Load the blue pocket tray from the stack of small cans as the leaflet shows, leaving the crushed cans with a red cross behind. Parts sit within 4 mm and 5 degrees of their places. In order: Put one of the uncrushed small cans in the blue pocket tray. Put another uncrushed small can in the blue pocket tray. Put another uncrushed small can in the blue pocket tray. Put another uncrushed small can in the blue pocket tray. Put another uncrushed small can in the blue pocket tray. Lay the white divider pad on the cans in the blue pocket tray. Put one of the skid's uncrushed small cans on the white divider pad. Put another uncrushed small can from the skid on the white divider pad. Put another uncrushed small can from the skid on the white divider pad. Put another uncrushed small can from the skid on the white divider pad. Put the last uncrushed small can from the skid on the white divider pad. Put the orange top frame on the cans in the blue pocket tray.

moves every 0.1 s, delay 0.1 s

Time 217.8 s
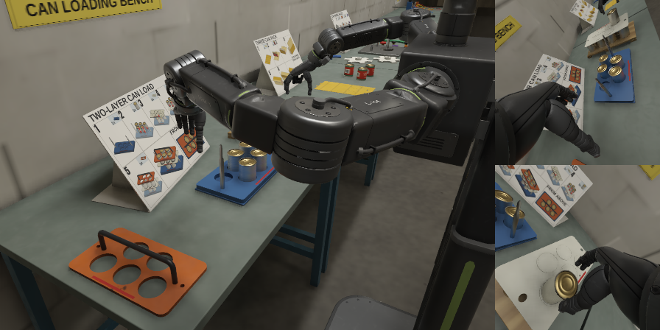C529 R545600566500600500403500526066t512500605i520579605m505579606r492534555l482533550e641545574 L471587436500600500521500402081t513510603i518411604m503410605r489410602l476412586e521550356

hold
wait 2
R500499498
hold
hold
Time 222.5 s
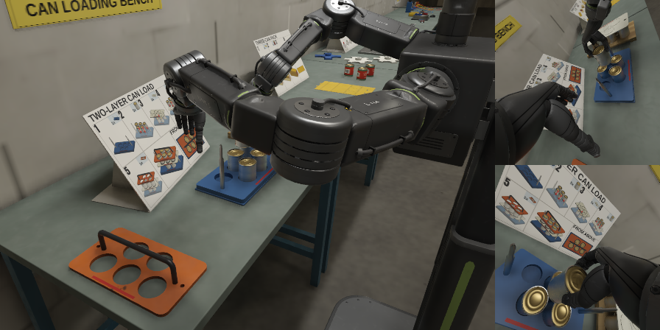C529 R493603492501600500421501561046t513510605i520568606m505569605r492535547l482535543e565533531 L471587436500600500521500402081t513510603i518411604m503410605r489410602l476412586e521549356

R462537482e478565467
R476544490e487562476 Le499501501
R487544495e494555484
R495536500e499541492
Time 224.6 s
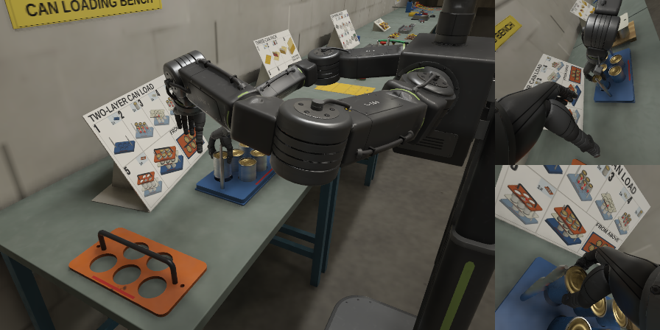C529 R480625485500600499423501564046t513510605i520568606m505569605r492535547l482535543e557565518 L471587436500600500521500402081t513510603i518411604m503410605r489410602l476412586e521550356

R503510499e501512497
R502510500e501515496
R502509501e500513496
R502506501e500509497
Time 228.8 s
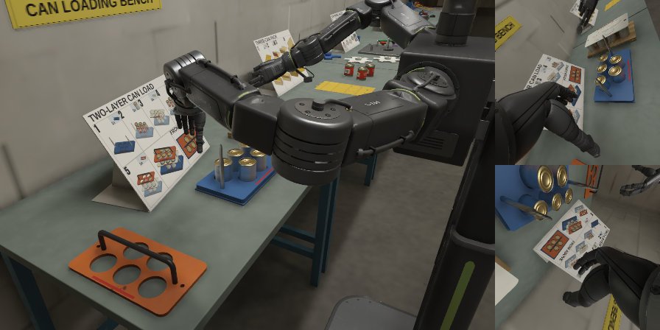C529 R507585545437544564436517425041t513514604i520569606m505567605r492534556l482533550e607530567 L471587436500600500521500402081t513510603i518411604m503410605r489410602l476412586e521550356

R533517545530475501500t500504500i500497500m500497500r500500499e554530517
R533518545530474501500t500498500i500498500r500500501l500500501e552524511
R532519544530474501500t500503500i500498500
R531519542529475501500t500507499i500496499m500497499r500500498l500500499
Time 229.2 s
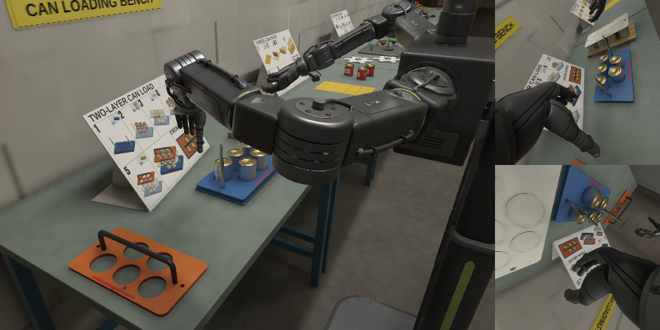C529 R517590560418522553460545420033t513518604i520564606m505564605r492534555l482533550e626540573 L471587436500600500521500402081t513510603i518411604m503410605r489410602l476412586e521550356

R527517537526477502500t500501500i500499500m501500500r500501500l501500500
R523515531522480502500t500505499i500496499m500497499r500500499l500500499
R521514528520482501500t500497501i500499501m500500501r500500501l500500501e517509500
R523517528521481501500t500500501i500499500e520522501
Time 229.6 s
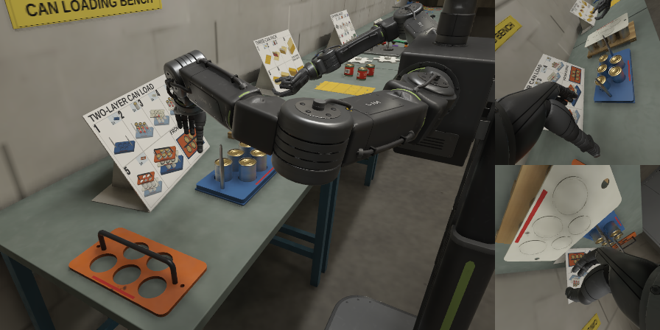C529 R526595572406506533479567429026t513522604i520561605m505562604r492534555l482533550e637541574 L471587436500600500521500402081t513510603i518411604m503410605r489410602l476412586e521550356

R527522531524477501500t500504499i500498500m500498500r500500499l500500499e523532501
R530525535526474501500t500499500i500498500m500497500r500500501l501500500e520536501
R531526537526472502500i500499500
R531527536526471503500r500500501l500500501
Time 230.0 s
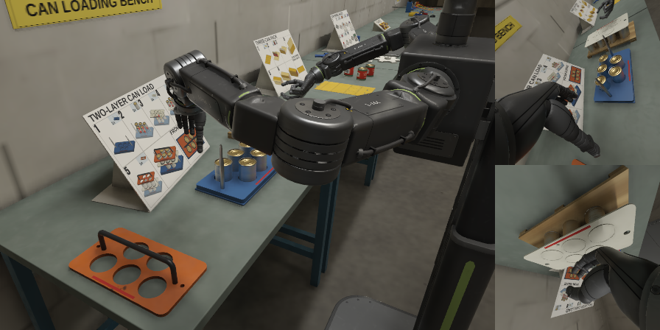C529 R534603582400498506495584446024t513522604i520559605m505560605r492534555l482533550e644551574 L471587436500600500521500402081t513510603i518411604m503410605r489410602l476412586e521550356

R529527533525470504500
R525526529523469505500
R522525525522469506500
R519524519520468507500
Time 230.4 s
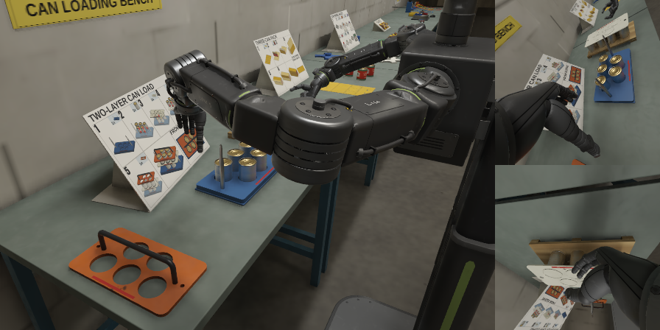C529 R544612592405497470505596473026t513520604i520559605m505559605r492534556l482533550e643557574 L471587436500600500521500402081t513510603i518411604m503410605r489410602l476412586e521550356

R515523513519468507500
R508520503516470507500
R500517494512474506500
R492512486508483504500
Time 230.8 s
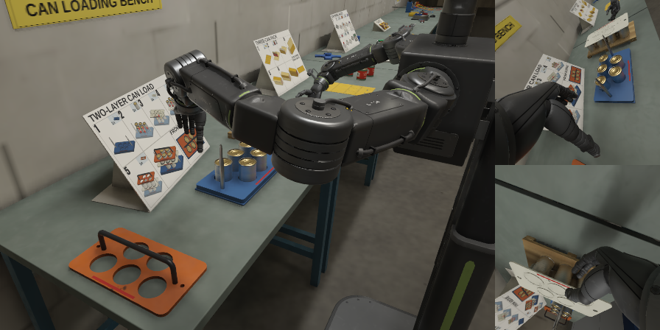C529 R549620595423499437503600496026t513520604i520559605m505559605r492534556l482533550e633563575 L471587436500600500521500402081t513510603i518411604m503410605r489410602l476412586e521550356

R488507481504491502500
R489502484
hold
hold
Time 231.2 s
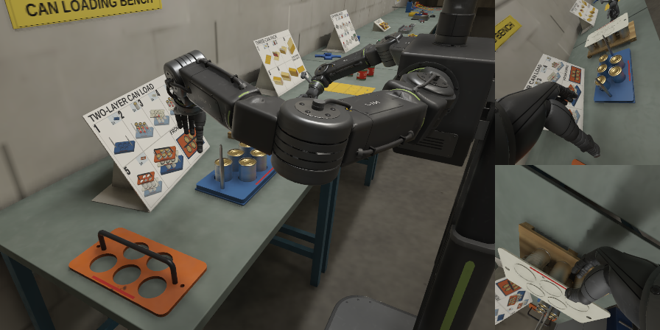C529 R545623589430501428500600501026t513520604i520559605m505559605r492534556l482533550e627565575 L471587436500600500521500402081t513510603i518411604m503410605r489410602l476412586e521550356

hold
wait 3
R500499498
hold
R500500498
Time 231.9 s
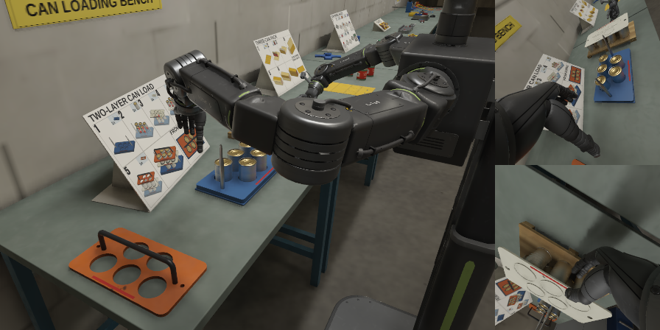C529 R545623589430501428501600501026t513520604i520559605m505559605r492534556l482533550e627565575 L471587436500600500521500402081t513510603i518411604m503410605r489410602l476412586e521550356

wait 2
R501499499
hold
R500499498t500501500e496496500
R495501494t500507498i500497499m500497499r500500499l500500499e495497499
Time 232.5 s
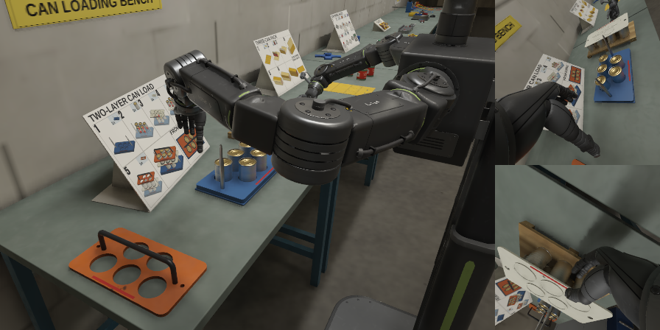C529 R545623589430501428501600501026t513520604i520559605m505559605r492534556l482533550e627565575 L471587436500600500521500402081t513510603i518411604m503410605r489410602l476412586e521550356

R490501489499500501500t500501500i500499500m501500500r500500499
R486501485t500506499i500497500m500497500
R485500483t501510498i499495499m500495499r500500498l501500498
R486499484t500499500i500499500m500499500r500500501l501500501
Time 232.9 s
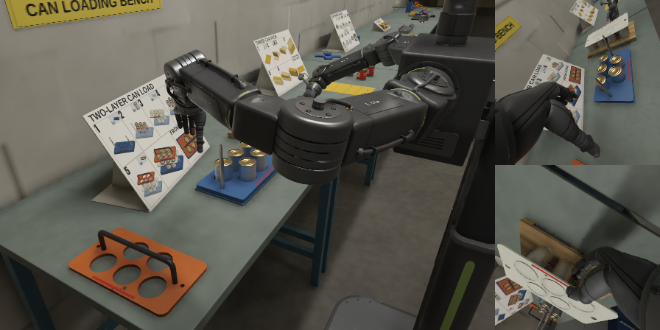C529 R542624586430500428500600500022t513523604i520557605m506558605r492534555l482533550e626564575 L471587436500600500521500402081t513510603i518411604m503410605r489410602l476412586e521550356

R490499487t500502500i500498500m500498500r500500501l500500501
R494499493t499495502i501502501m500501501
Rt500501501i500497500m500496500
R500499499t500502501i500496500m500496500
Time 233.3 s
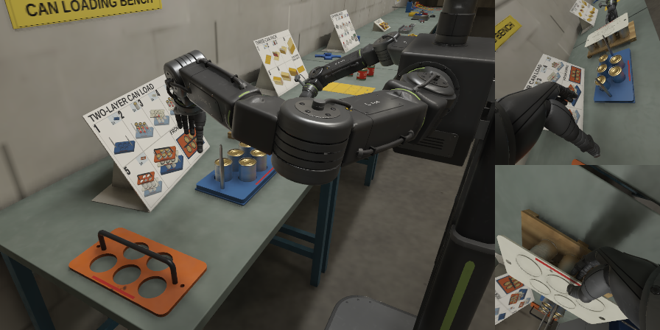C529 R538624582430500428500600500016t513526604i520555605m505555605r492534555l482533550e625564575 L471587436500600500521500402081t513510603i518411604m503410605r489410602l476412586e521550356

Rt500504500i500495500m500495500
Rt500505500i500496500m500496500
Rt500505500i500496500m500496500
Rt500504500i500495500m500495500
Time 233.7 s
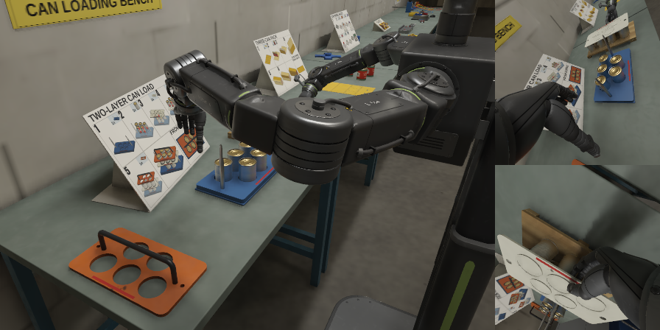C529 R538623581430500428500600500009t513529604i520550605m505550605r492534555l482533550e624564575 L471587436500600500521500402081t513510603i518411604m503410605r489410602l476412586e521550356

Rt500504500i500495500m500495500
Rt500505500i500495500m500495500
R501497499t500505499m500499499
R502493499t501515494i498494497m499494496r500500499l501500499
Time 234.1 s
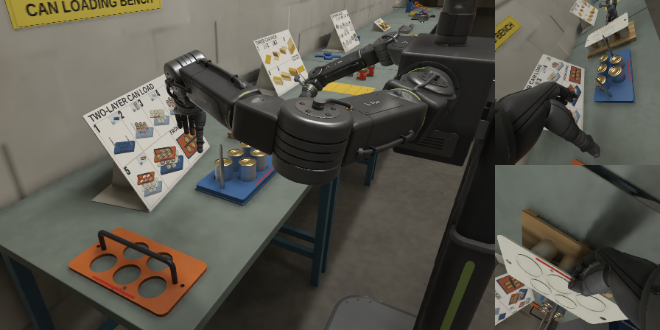C529 R538624582430500428500600500001t513532605i520546606m505546606r492534555l482533550e624564575 L471587436500600500521500402081t513510603i518411604m503410605r489410602l476412586e521550356

R502487499t503525487i497488494m499488493r500500497l501500498
R502479499t504530483i496485492m499485491
R502474499t504528483l501500498
R501473500t504529484i495485493m497485492r500500498l501500498
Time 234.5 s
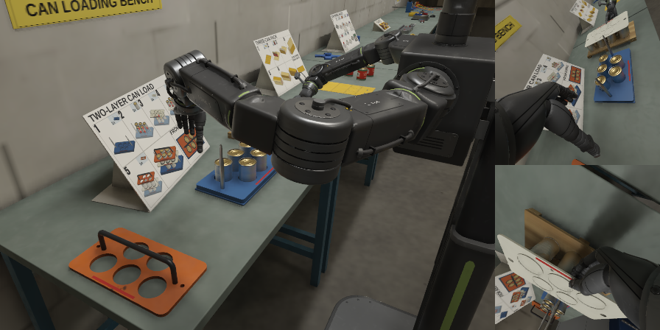C529 R538620581430500428500600500000t513535604i521545605m507545605r492534553l482533549e626562575 L471587436500600500521500402081t513510603i518411604m503410605r489410602l476412586e521550356

R499471502500501501500t504530483r500500498
R497466506501503502500i494488494r500500498l500500498
R495462511502509505500e513485501
R495462517503519509500t505532482r500500498l500500498
